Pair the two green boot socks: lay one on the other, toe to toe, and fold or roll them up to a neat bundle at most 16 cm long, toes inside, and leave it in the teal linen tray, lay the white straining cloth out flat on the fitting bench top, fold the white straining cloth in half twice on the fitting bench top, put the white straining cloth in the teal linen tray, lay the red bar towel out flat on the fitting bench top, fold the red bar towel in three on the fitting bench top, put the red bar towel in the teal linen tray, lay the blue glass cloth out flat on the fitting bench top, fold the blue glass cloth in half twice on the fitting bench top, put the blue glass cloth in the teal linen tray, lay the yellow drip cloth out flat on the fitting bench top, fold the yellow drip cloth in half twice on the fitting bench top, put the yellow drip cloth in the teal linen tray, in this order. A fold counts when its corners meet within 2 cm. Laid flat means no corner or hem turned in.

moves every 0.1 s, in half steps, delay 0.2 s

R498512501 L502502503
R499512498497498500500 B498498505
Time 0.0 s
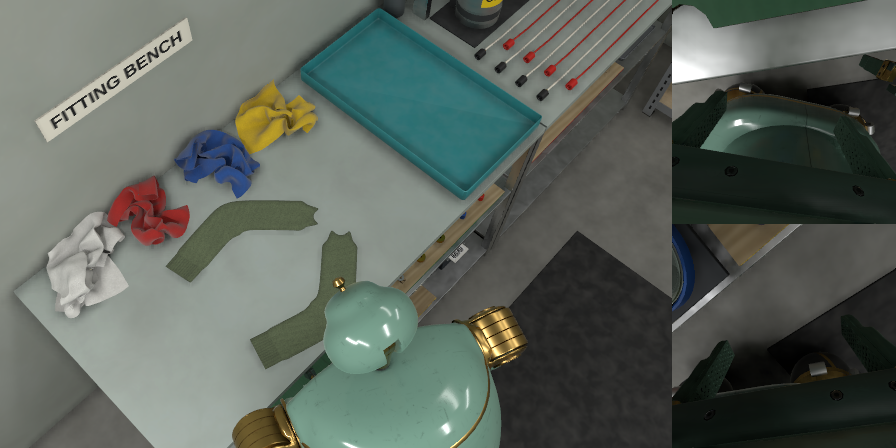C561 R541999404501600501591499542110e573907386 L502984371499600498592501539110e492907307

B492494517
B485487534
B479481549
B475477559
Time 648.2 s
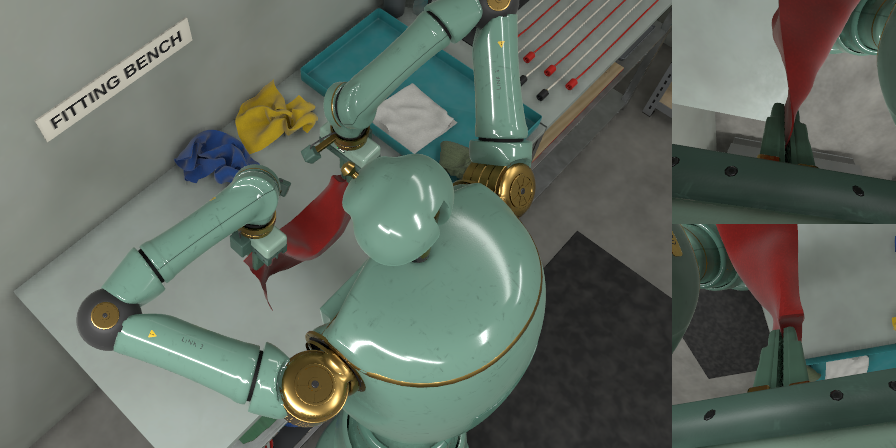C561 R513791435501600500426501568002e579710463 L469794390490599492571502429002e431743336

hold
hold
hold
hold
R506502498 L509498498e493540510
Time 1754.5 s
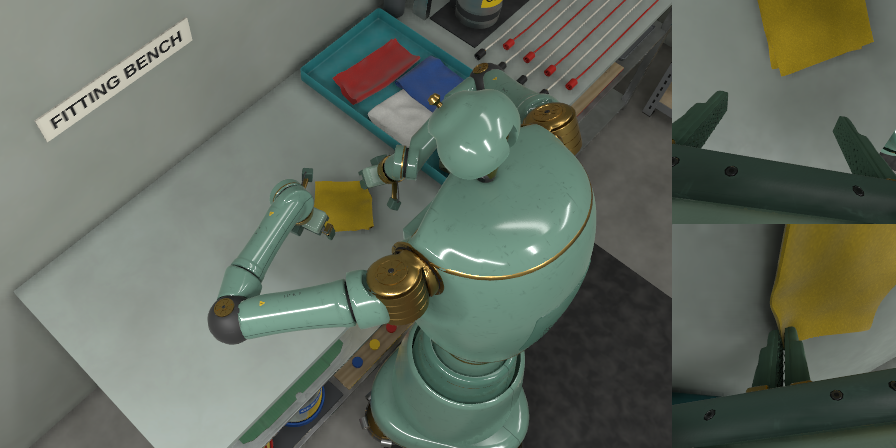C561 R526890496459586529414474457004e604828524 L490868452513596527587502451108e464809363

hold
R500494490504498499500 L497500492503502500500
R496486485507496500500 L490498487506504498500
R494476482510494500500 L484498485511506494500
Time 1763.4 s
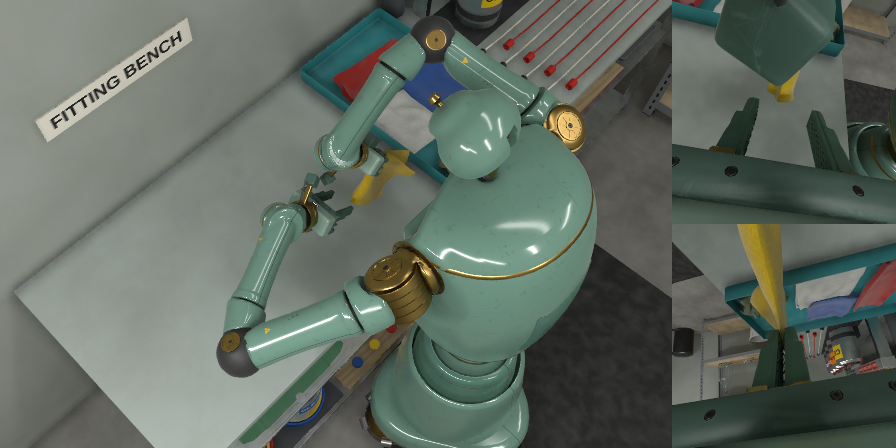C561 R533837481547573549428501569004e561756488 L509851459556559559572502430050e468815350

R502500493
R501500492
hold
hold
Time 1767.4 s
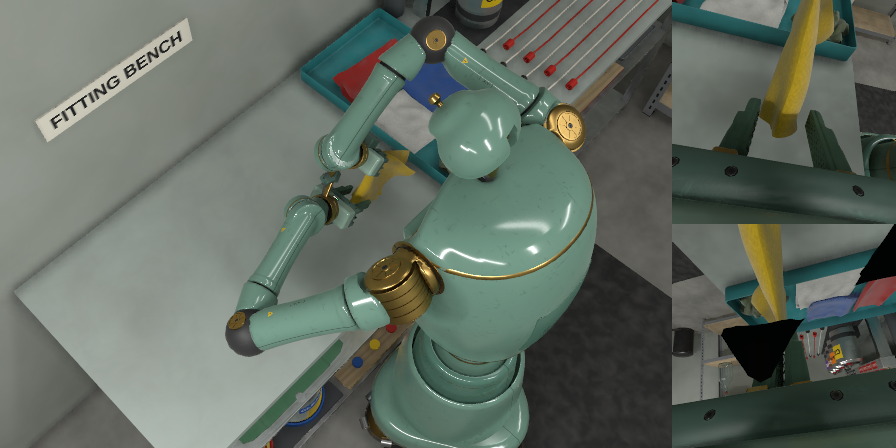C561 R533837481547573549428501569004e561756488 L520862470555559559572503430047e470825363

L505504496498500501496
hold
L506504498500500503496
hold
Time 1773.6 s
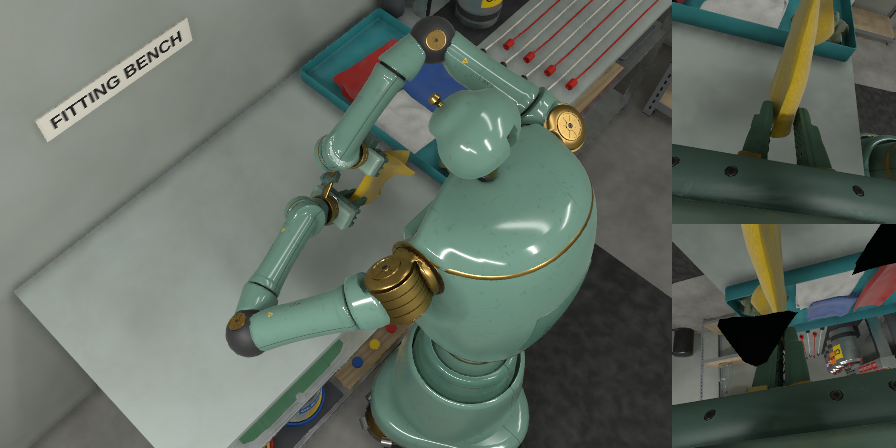C561 R533837481547573549428501569004e561756488 L520862470555558559572503430022e470825363

hold
hold
L505504496500500503496
hold
hold
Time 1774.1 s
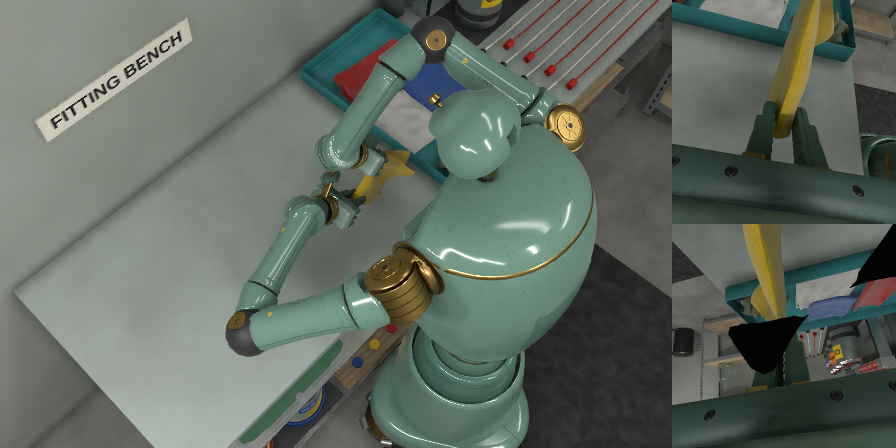C561 R533837481547573549428501569004e561756488 L520862470556558559572502430018e470825363

hold
hold
hold
hold
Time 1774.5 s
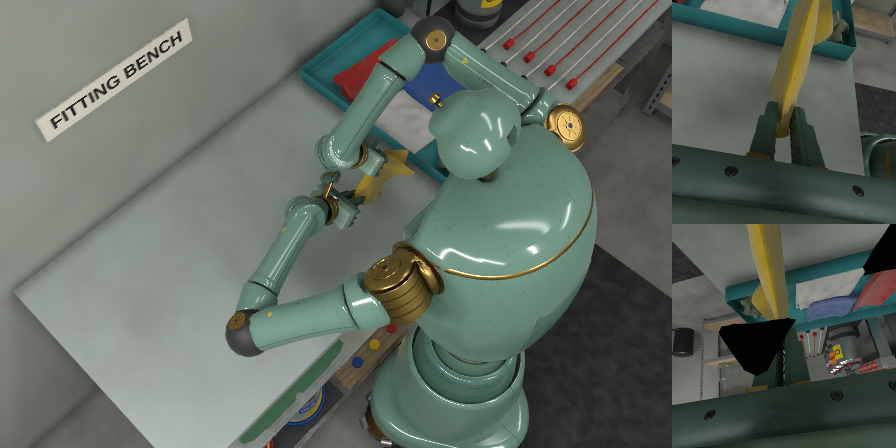C561 R533837481547573549428501569004e561756488 L520862470555559559572503430014e470825363

hold
hold
hold
hold
L506504498498500501503
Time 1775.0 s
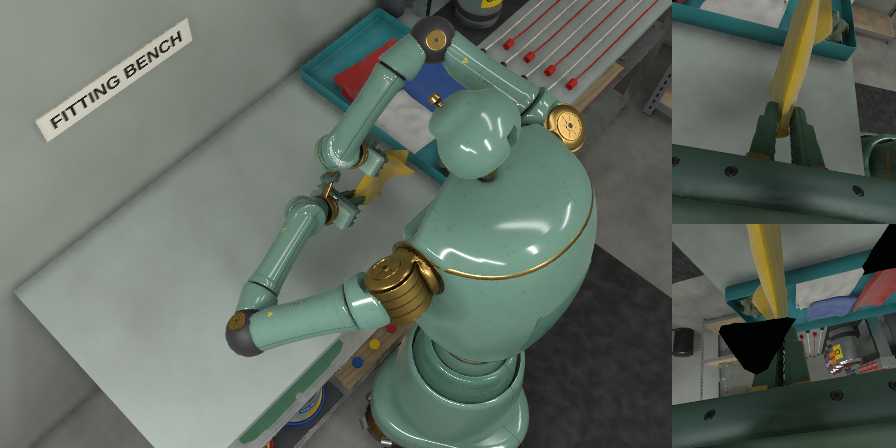C561 R533837481547573549428501569004e561756488 L520862470555559559572503430014e470825363

L510508500
L511510502
L514510505
L514510505
L512508503
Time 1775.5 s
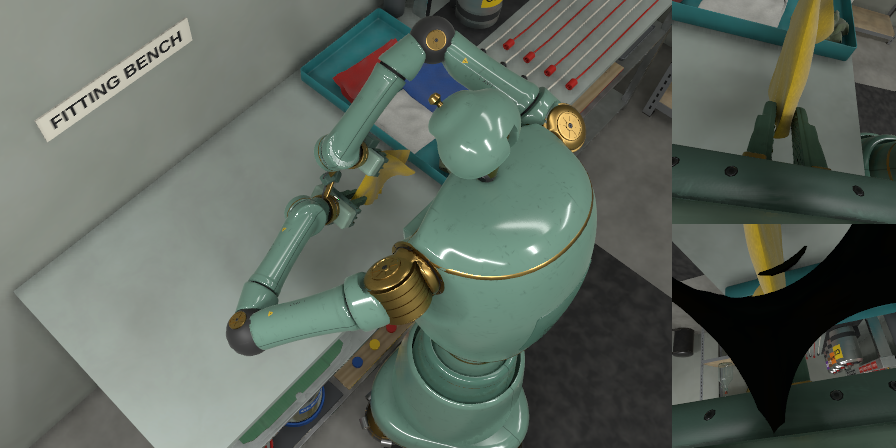C561 R533837481547573549428501569004e561756488 L521863470555559559571503430017e470826364

hold
hold
L505502496500500500496
hold
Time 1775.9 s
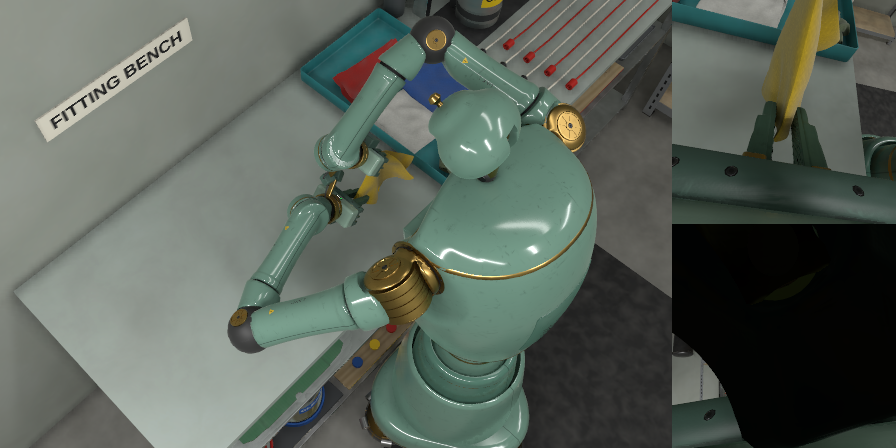C561 R533837481547573549428501569004e561756488 L522864471555559559572503430017e471827366

hold
L504504499
hold
hold
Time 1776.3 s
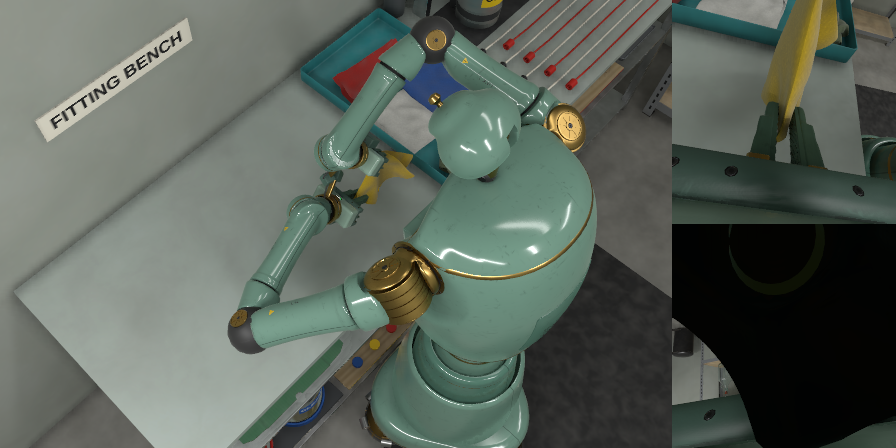C561 R533837481547573549428501569004e561756488 L522864471556558559571502430013e471827365

L508502497500500503497
hold
hold
hold
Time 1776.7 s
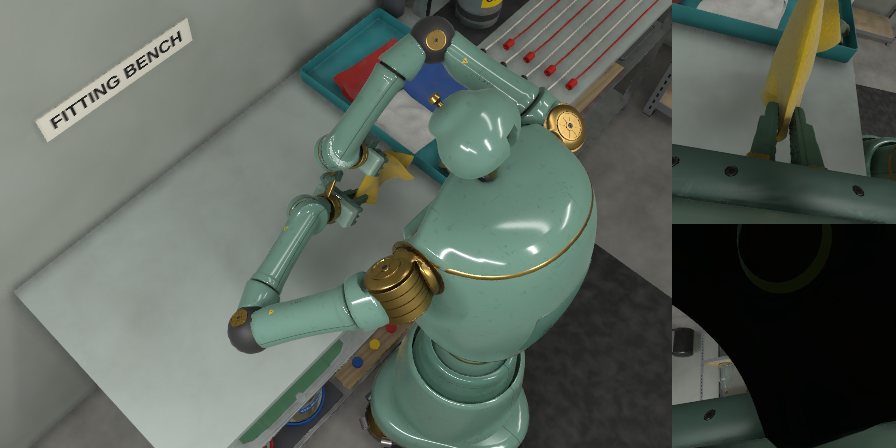C561 R533837481547573549428501569004e561756488 L522864471556558559571503430011e471827366

hold
hold
hold
hold
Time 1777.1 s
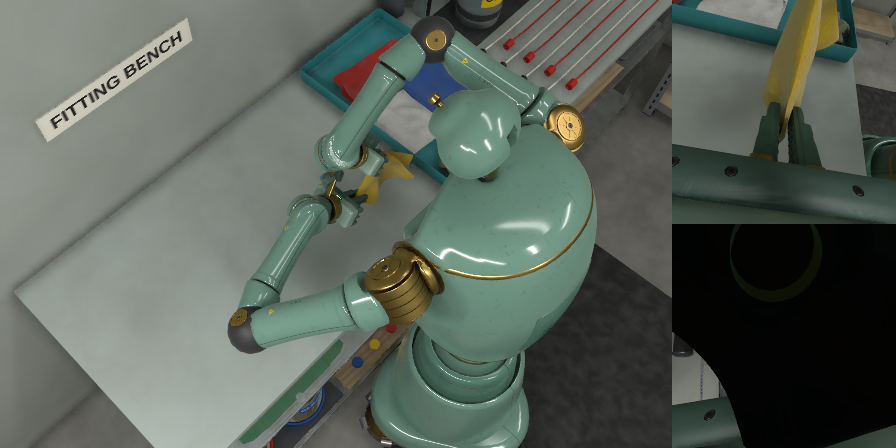C561 R533837481547573549428501569004e561756488 L522864471556558559571503430010e471827366

hold
L505504496498498501503
L505504496498498501497
hold
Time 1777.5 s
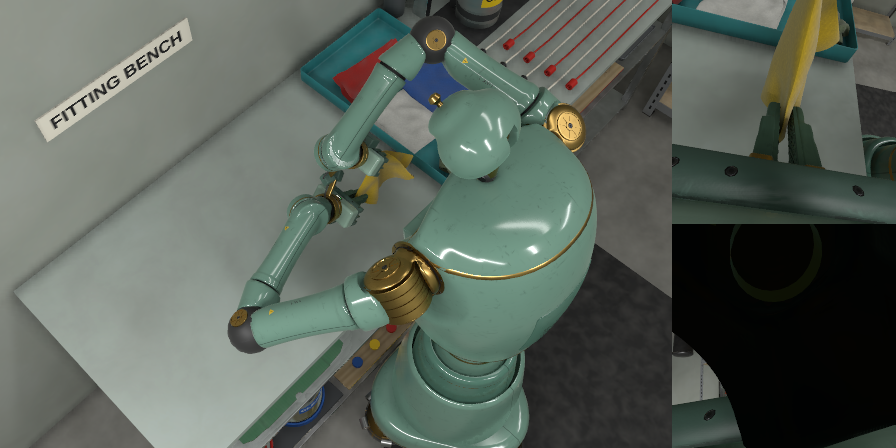C561 R533837481547573549428501569004e561756488 L522864471556558559571503430010e471827366

L506504498
L506504498500500503504
hold
hold
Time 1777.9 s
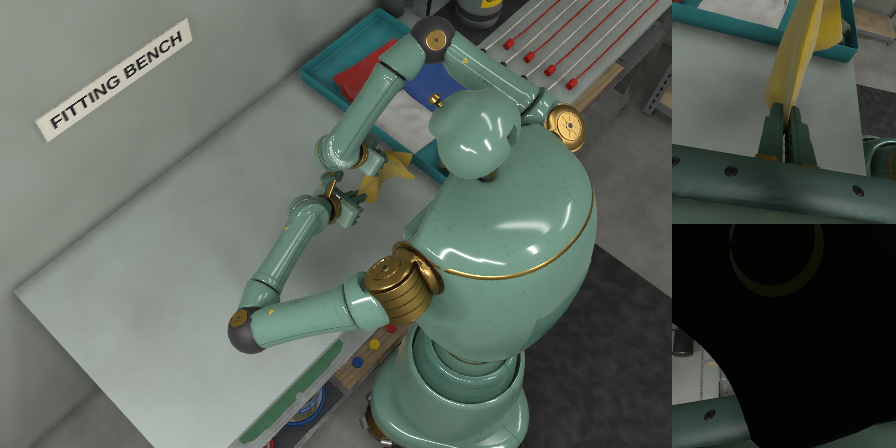C561 R533837481547573549428501569004e561756488 L522864471555558559572503431005e471827365

hold
hold
hold
hold
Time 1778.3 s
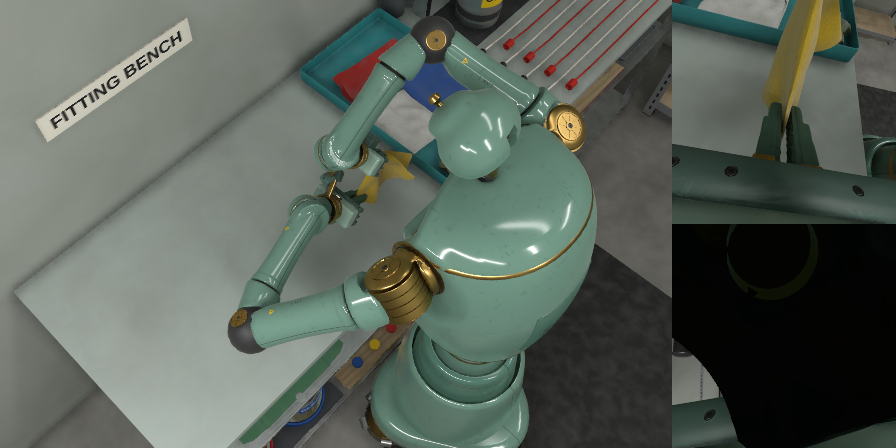C561 R533837481547573549428501569004e561756488 L522864471555559559572503430007e471827365

hold
hold
L506504498498500501497
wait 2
L505502496498500501504
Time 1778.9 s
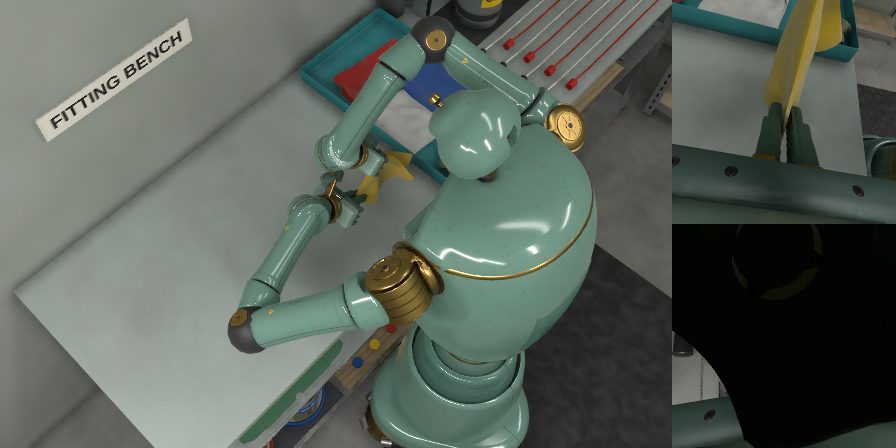C561 R533837481547573549428501569004e561756488 L522864471555559559572503430003e471827366

hold
hold
L508504497500500500497
hold
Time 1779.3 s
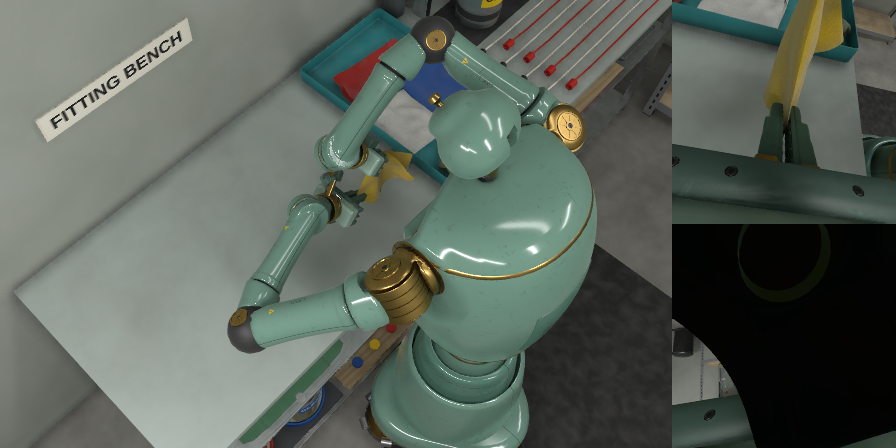C561 R533837481547573549428501569004e561756488 L522864471555559559572503430005e470827366

L506504498500500503504
hold
hold
hold
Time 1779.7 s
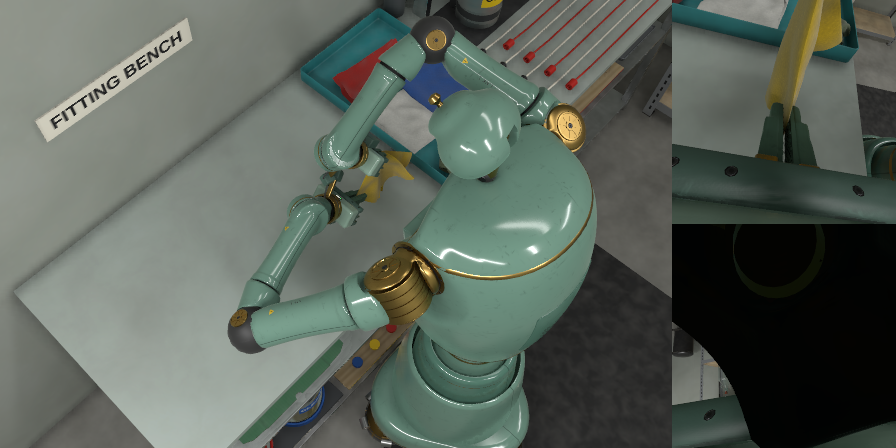C561 R533837481547573549428501569004e561756488 L522864471555559559572503430004e471827366

hold
hold
hold
hold
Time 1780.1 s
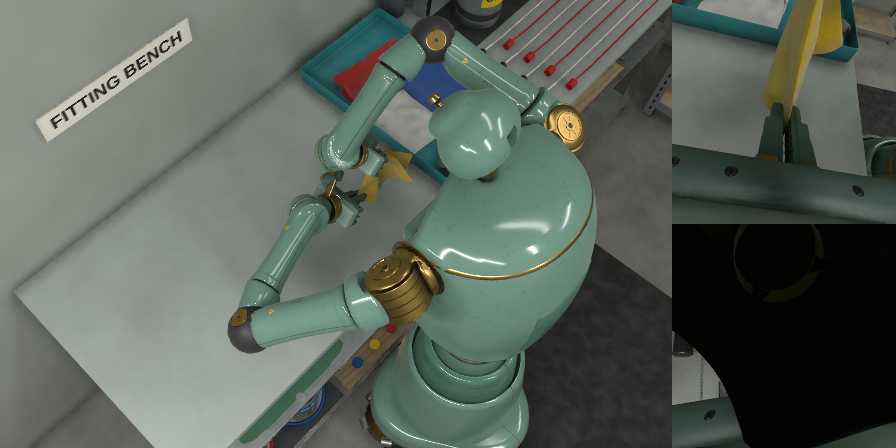C561 R533837481547573549428501569004e561756488 L522864471555559559572503430004e471827366

hold
hold
hold
hold
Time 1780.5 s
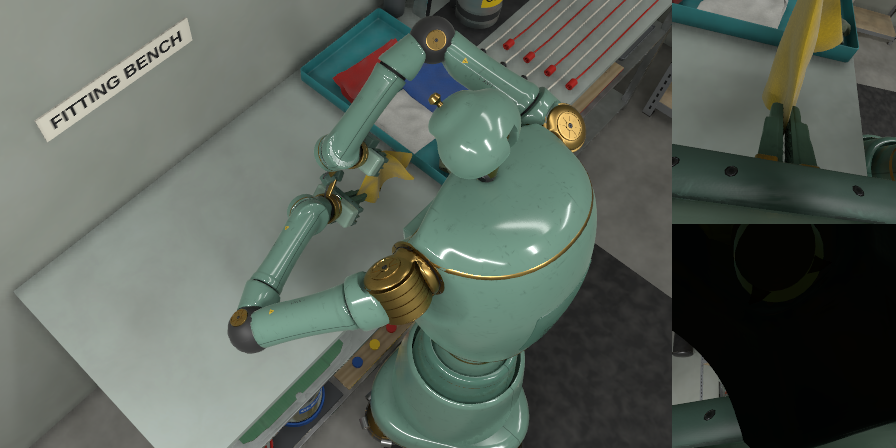C561 R533837481547573549428501569004e561756488 L522864471555559559572503430004e471827366

hold
L505504496498500501497
hold
hold
L508502497498500501503
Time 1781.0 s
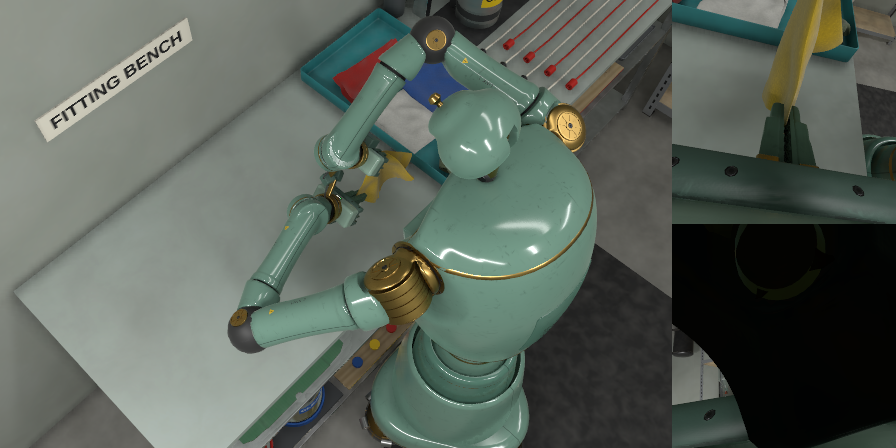C561 R533837481547573549428501569004e561756488 L522864471555559559571503430003e471827366

hold
L506504498
hold
hold
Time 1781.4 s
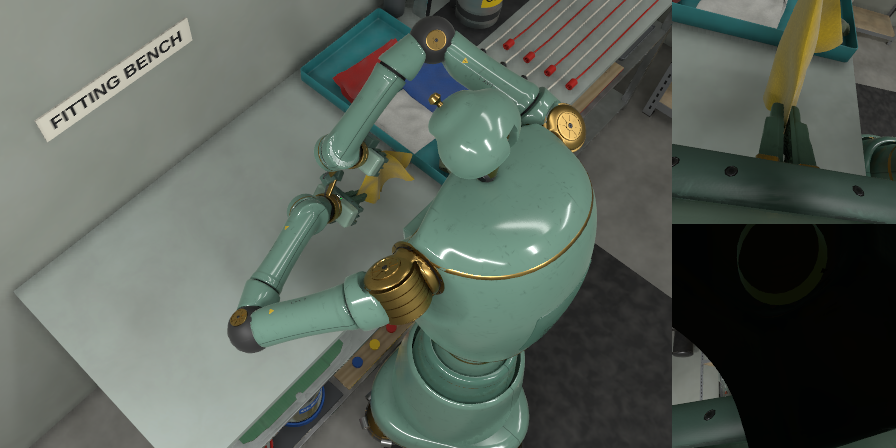C561 R533837481547573549428501569004e561756488 L522864471556559559571502430004e470827366

hold
hold
hold
hold
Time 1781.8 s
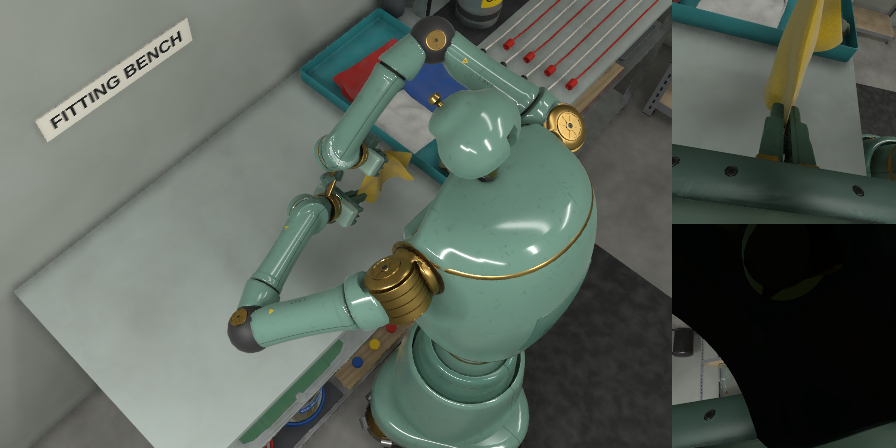C561 R533837481547573549428501569004e561756488 L522864471556559559571502430004e470827366

hold
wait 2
R504502495497500502500 L505502494497498502500
R506502495494500505500 L504502492494498505500
R511504494490500507500 L507500490489500508500
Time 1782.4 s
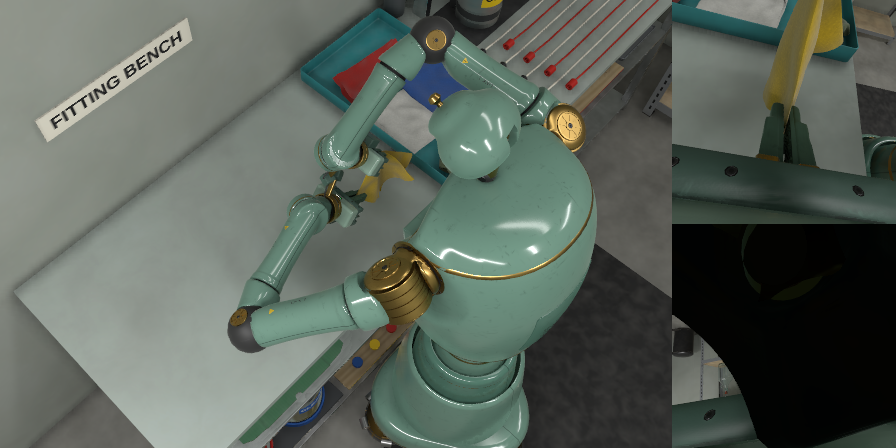C561 R533837481547573549428501569004e561756488 L522864471556559559571502430004e470827366

R514506495486500508500 L510498487487502510500e488482544
R514506495484500509500 L509500486484500512500
R514506495483500510500 L505500484481500512500
R514506495481502512500 L508496481481502512500
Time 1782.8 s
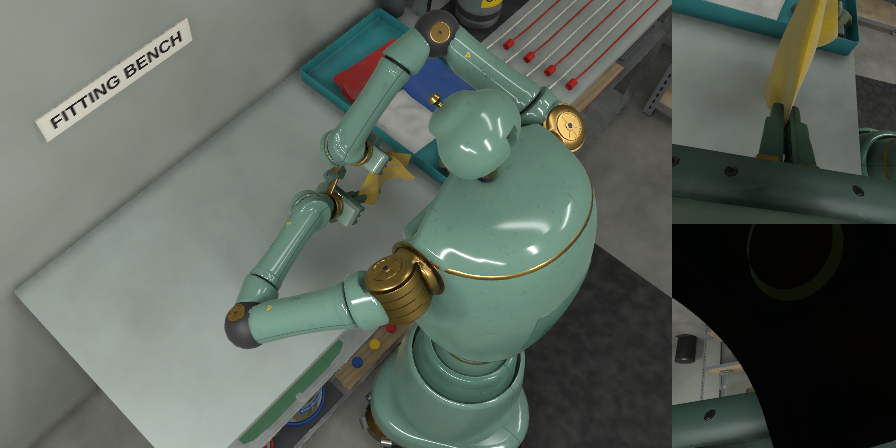C561 R535838481544578544428502569004e564757493 L522863470553564555571501430004e469824368

R514508495481502512500 L508496481481502512500
R512508493483502510500 L510496483481502512500
R512508493483502510500 L509498486481502512500
R511510492481502512500e521558554 L509496486482502513500
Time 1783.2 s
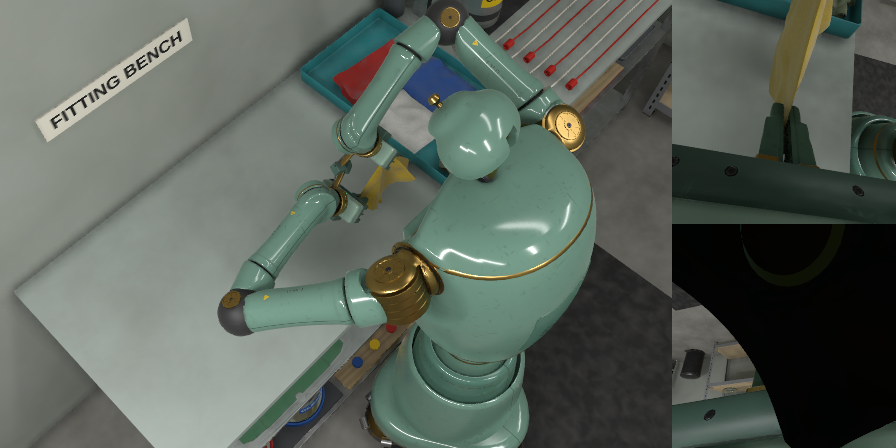C561 R537839481538587533428505569004e570758503 L523862467548575546571498430004e466818372

R512510493481502512500 L509496486482502513500
R512510493483502510500 L509494486481502512500
R513510490483502510500 L509494486481502512500
R513510490483502510500 L508494487481502512500
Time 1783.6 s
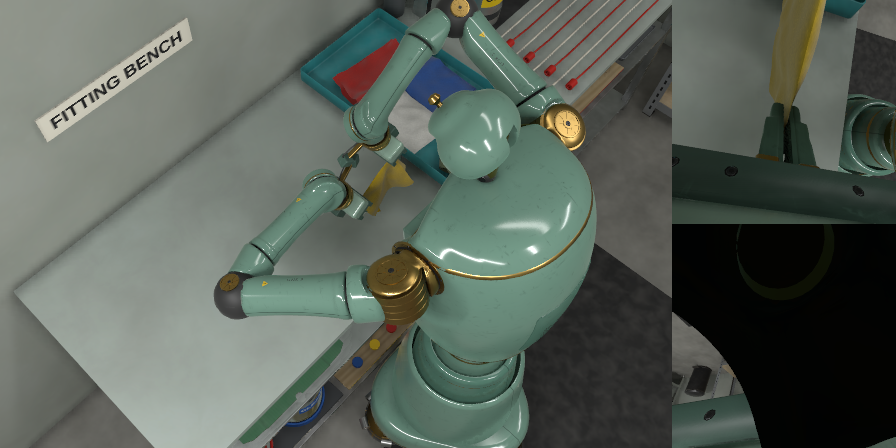C561 R539841480531593520428509569004e576763513 L523861464541584536571495430004e465812378

R513508490483502510500 L508494487481502512500
R513510490483502510500 L508494487481502512500
R510510490484502512500 L508494484481502512500
R510510490484502512500 L509494486483504510500
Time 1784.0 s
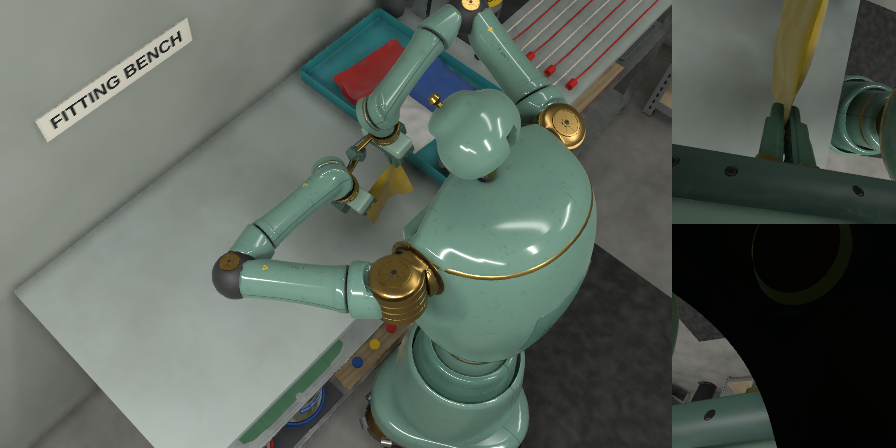C561 R542843479524597508428512569004e584768520 L524859461535591523571491430004e465805386

R513510490481504512500 L509492488483504510500
R514512489481504512500 L510490490482504513500
R513512490483502510500 L512490489482504513500
R512510489483504510500 L512492489483504510500
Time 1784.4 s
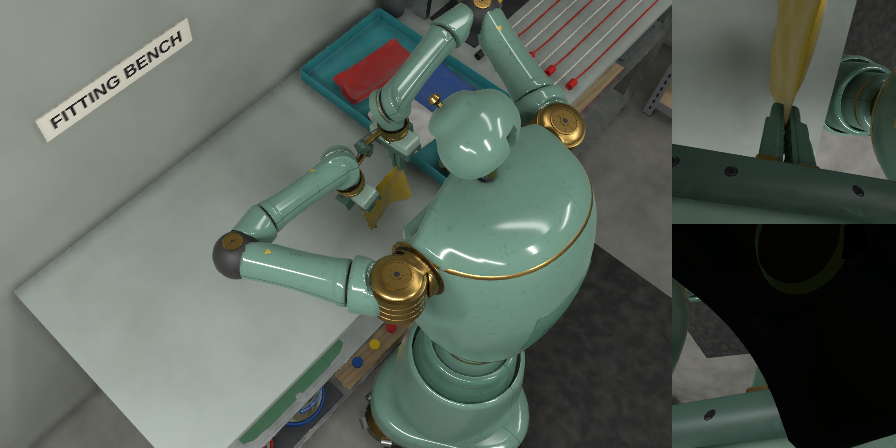C561 R544846478516599495429515568004e592775527 L525857459528595511570487430004e466798393

R509510488483504510500 L512492489483502510500
R509510488484504509500 L511492492483502510500
R510508490486504508500 L510492493487504510500
R507506490490502507500 L506494495490504507500
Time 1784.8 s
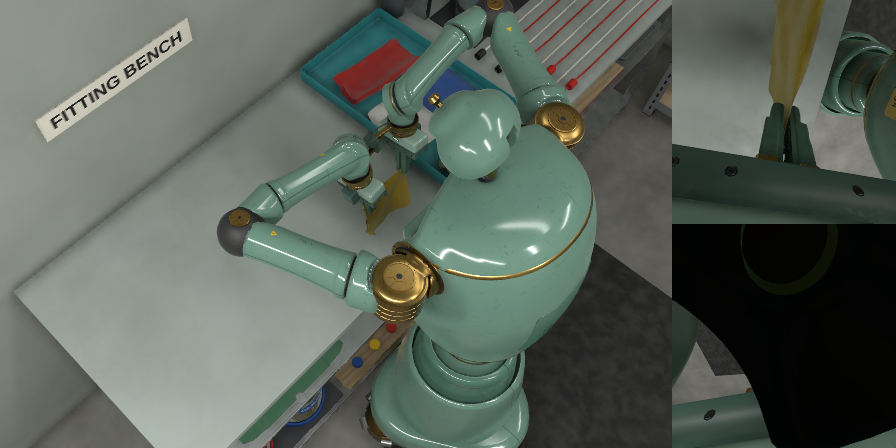C561 R546848477508598482429518568004e601782532 L526855456520598498569484430004e469791401

R506506491494502505500 L506496495492502506500
R502504493
L506500501498500501500
R501500494500500500500 L504502499
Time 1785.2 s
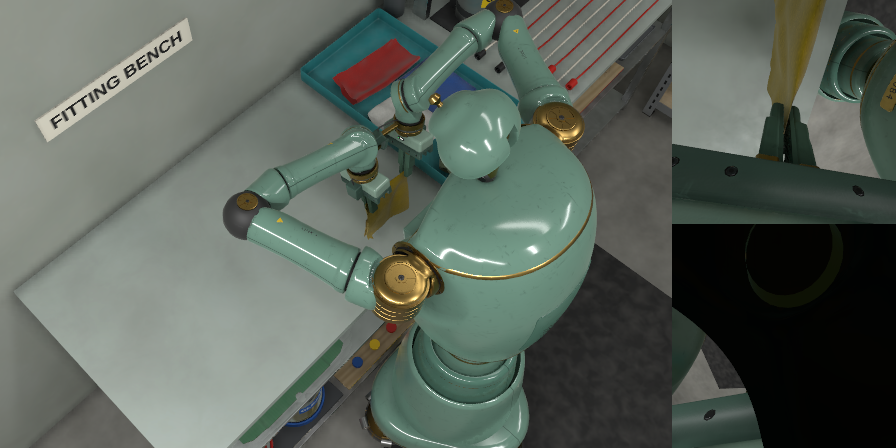C561 R548849476503596474429520568004e606787534 L527854455515598489569482430004e471786407

hold
hold
hold
L507500500
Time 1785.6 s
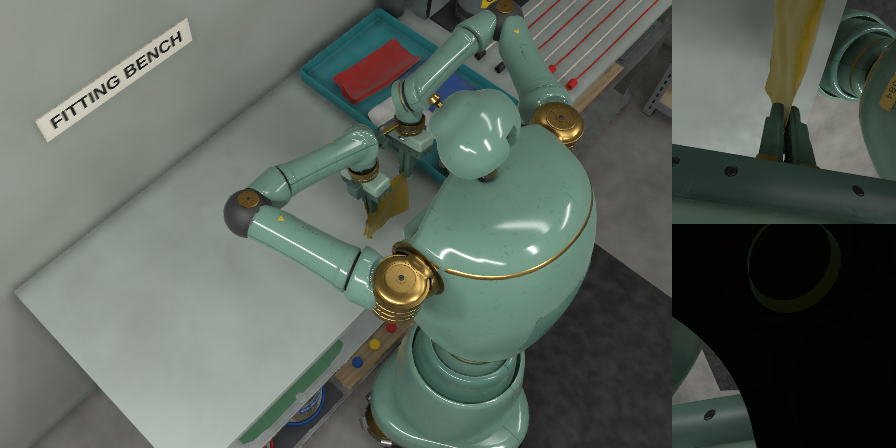C561 R548849476502596473429521568004e607787534 L527854455515598488569481430004e472786407

hold
hold
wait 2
R501506494499500498500 L506506498498500497500
R502512493496500495500 L506510498495500494500
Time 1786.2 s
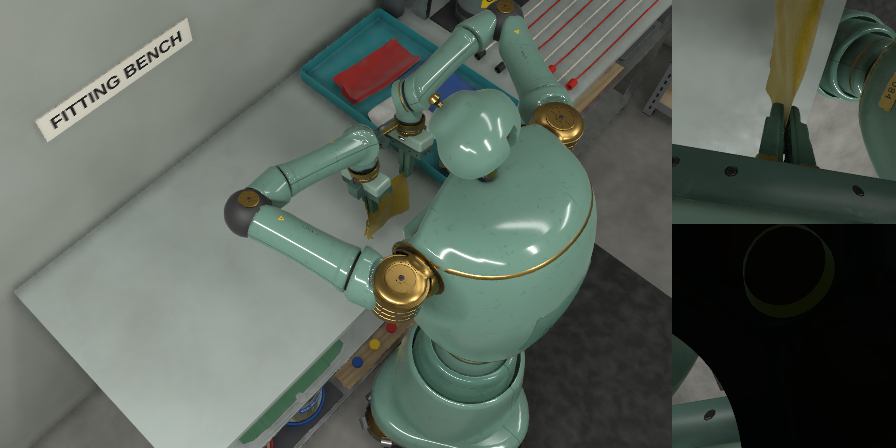C561 R548849476502596473429521568004e607787534 L527854455515598488569481430004e472786407

R504516495491500492500 L506516498491500492500
R506518495490500490500 L506520498490500490500
R508522494489500488500 L506522498489500488500
R505526494488500487500 L503524500488498487500
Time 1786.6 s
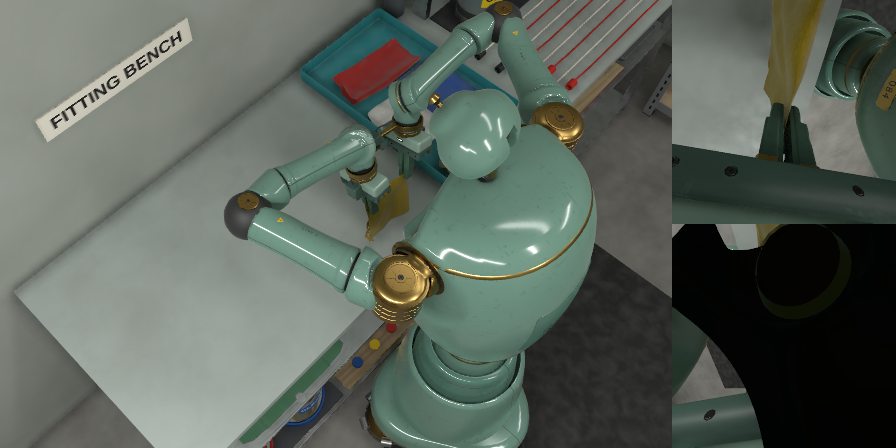C561 R548851475506595469430526567004e606789534 L527855455519597484568476431004e471788407

R499530498489500488500 L501526504489498488500
R492530506492500493500 L496526508491500492500
R485526514496500495500 L490526513494500495500
R480524517496500495500 L486524515496500498500
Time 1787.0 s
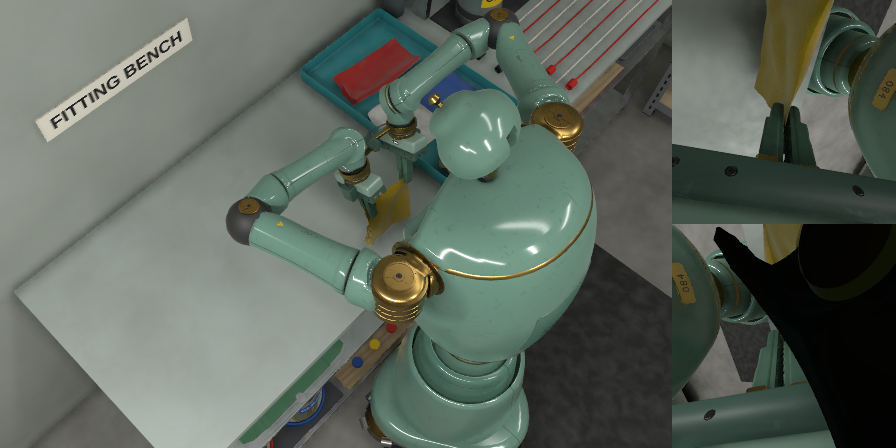C561 R548856475514591461433538564004e605794534 L527860455528593476565463434004e472794407

R479524518 L482522516
R480522520 L480518517500500500500
R480520520 L480518517
R480518517 L482518516
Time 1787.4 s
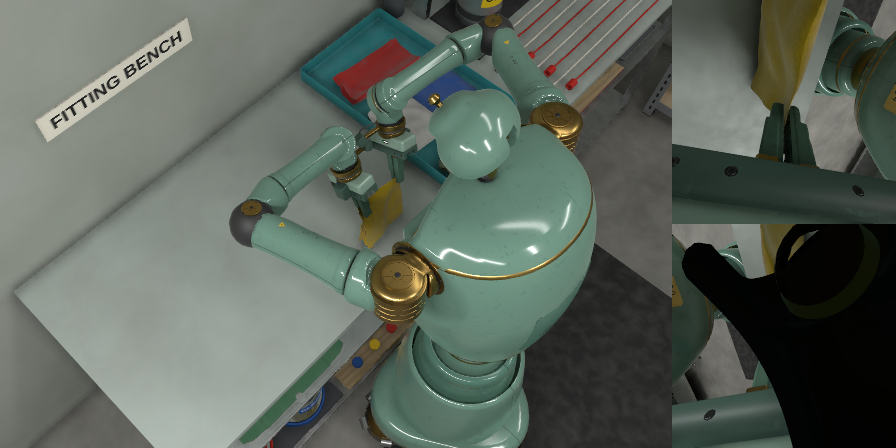C561 R544861479517589458434542562004e603798533 L524865459531591473564459435004e472798409

R482520519 L486520515
R483522518 L486522515501502502500
R510496490 L508496491500500500500
hold
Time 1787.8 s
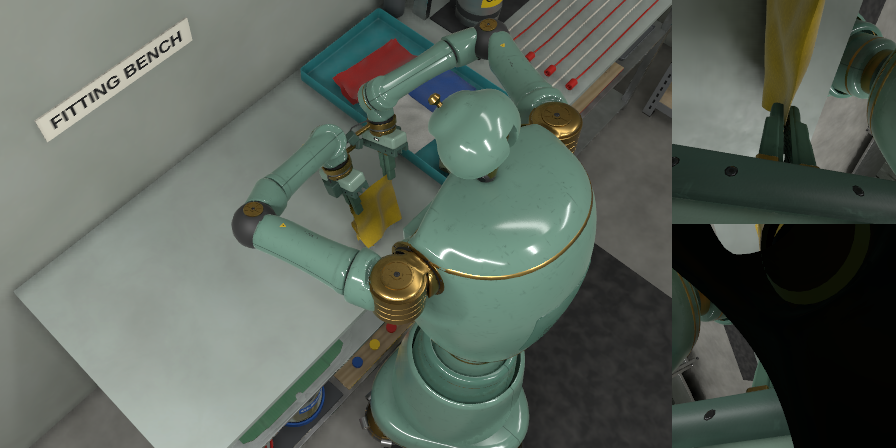C561 R539865484517589458434542562004e601800532 L519869463531591473564458435004e473801410

R510492487
hold
hold
hold
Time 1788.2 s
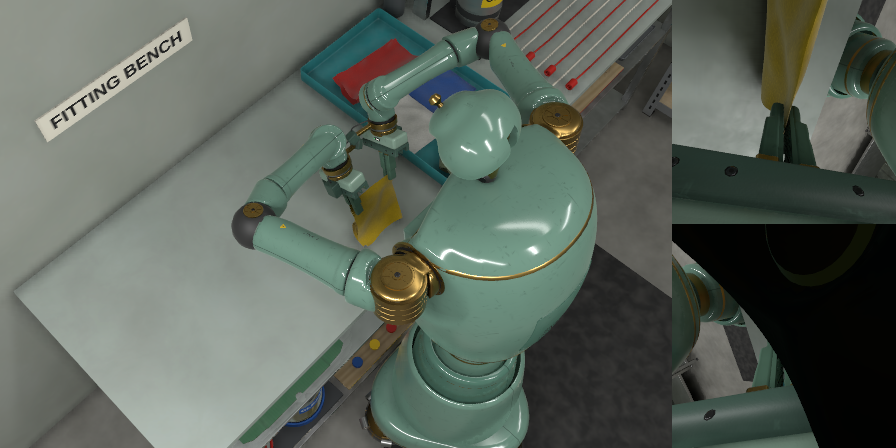C561 R540864483516589458434542563004e601800532 L520868462532591473564459435004e473800409

hold
hold
hold
R505496496 L504496499500502503500
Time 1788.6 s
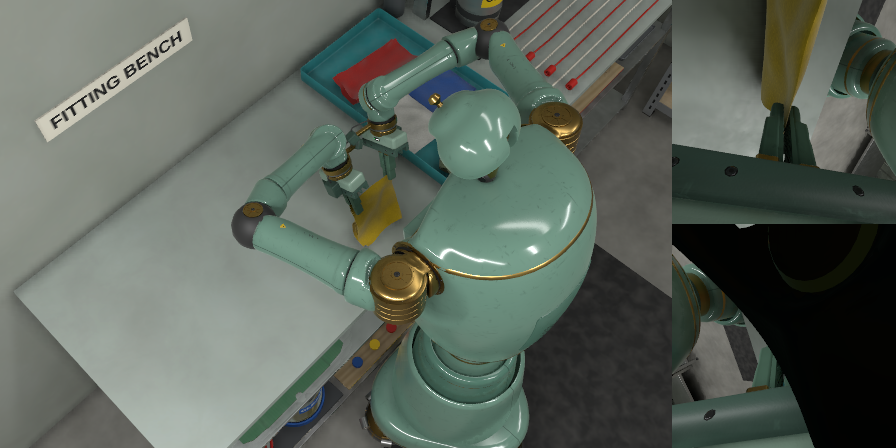C561 R540864483517589458434542563004e601800532 L519868462532591473564458435004e473800409

R503490498 L503492500
R500486500 L501488502
R498486501 L498484504501502502500
R495490504500498500500 L496488505
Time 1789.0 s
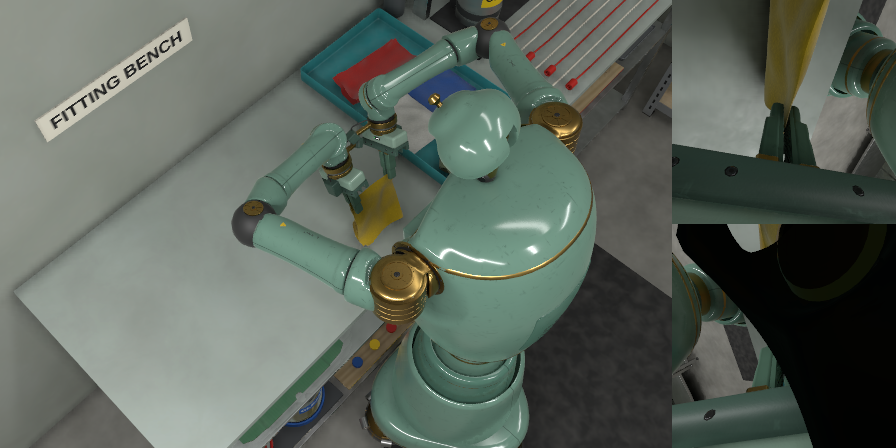C561 R540863484517589458434542563004e602799532 L519868463531591472564459435004e473800410

R492494506 L498494507
R490498507 L496496508500504500500
R490500507502498499500 L495498506
R494502505 L497498502
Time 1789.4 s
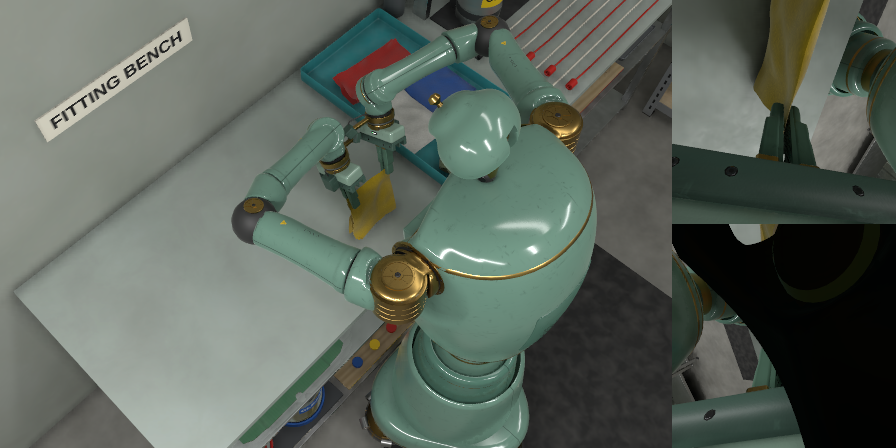C561 R538861486517589458434542562004e601798532 L517865465530591473564459435004e473798410

R497502500500496500500 L499500498
R502502496
R505500494500498500500
hold
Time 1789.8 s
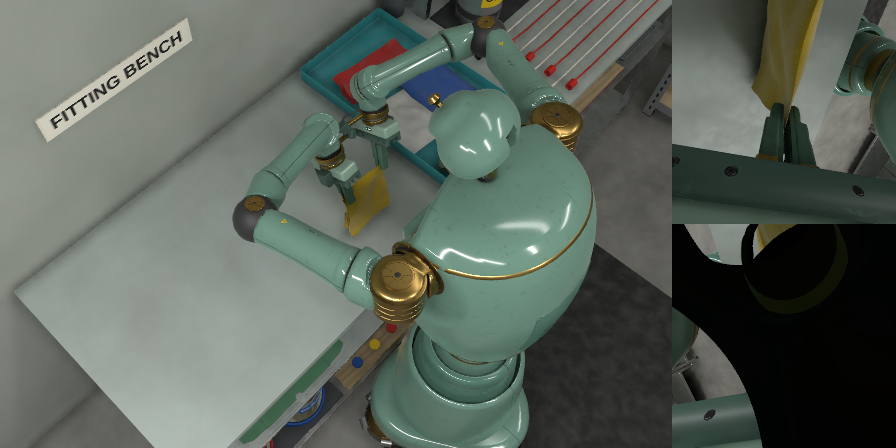C561 R535861488517589458434542562004e599797532 L514865467530591473564459434004e474797411

R507500490
hold
hold
L510500493
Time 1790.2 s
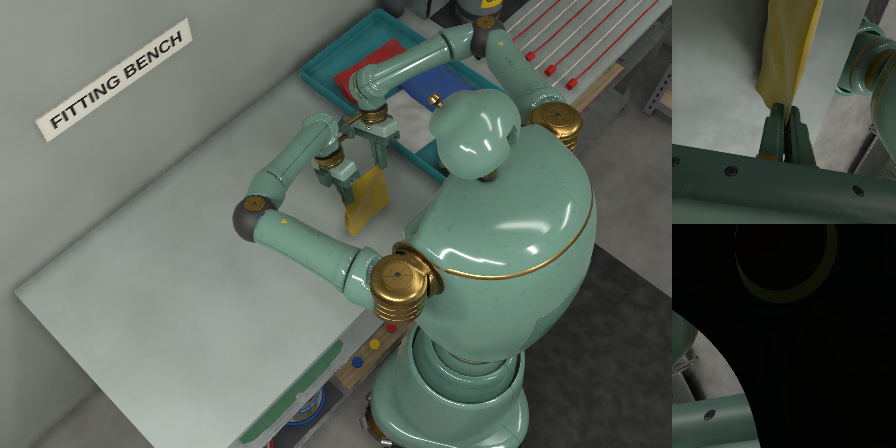C561 R535861489517589458434542562004e599797532 L514865467530591473564460435004e474797411

hold
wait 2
R504500495 L508500497
R500502500 L504502502
R494502505500496500500 L500502507
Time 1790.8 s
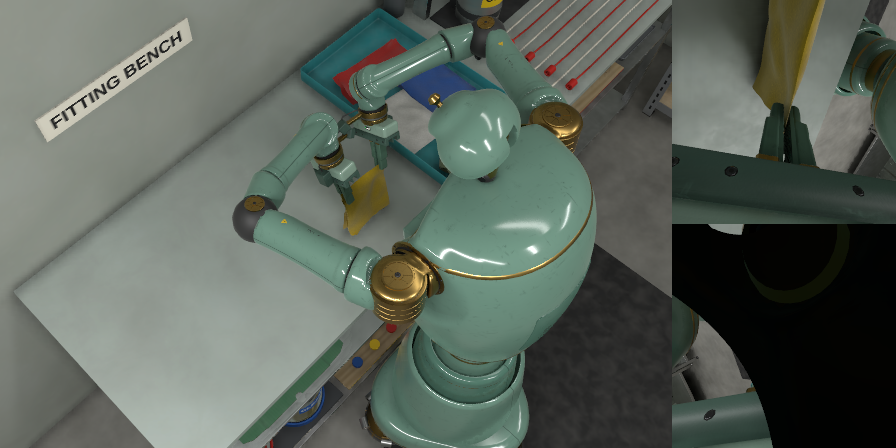C561 R535861488517589458434542562004e599797531 L514865467530591473564460435004e474797411

R489502506 L497504510499506498500
R485502506500494500500 L495506514
R484506509 L496506515500508500500
R486506508500492500500 L501506514
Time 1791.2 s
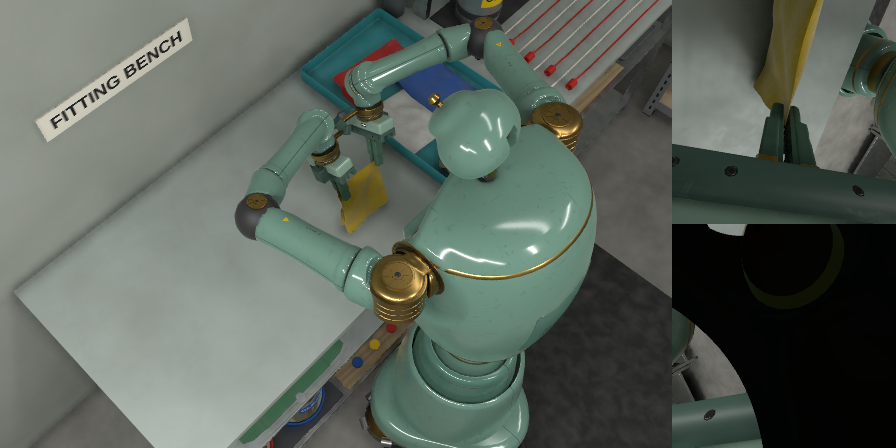C561 R532861492517589458434542562004e597798531 L511865471531591472564459435004e475798413

R488508504 L504508512500510500500
R490508500500492500500 L506508508
R491508494 L510506503502512499500
R496506488 L515504496
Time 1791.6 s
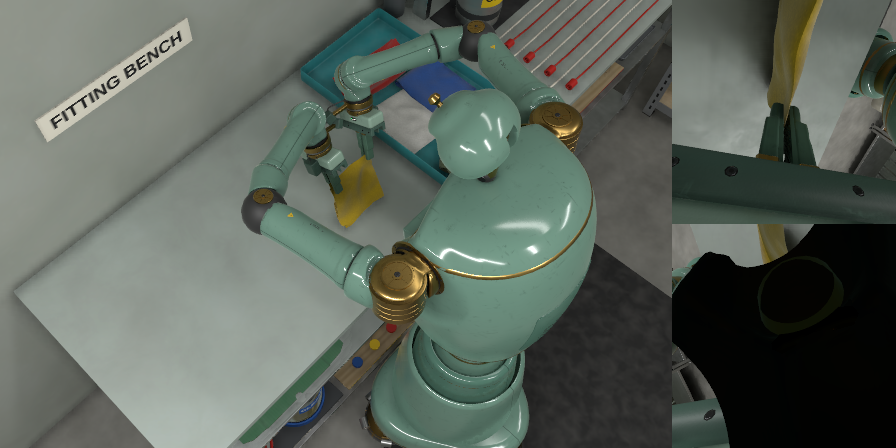C561 R526863497518589458434543562004e593799529 L507867476530591472563459435004e478799417

R503506480498488501500 L521502492
hold
hold
hold
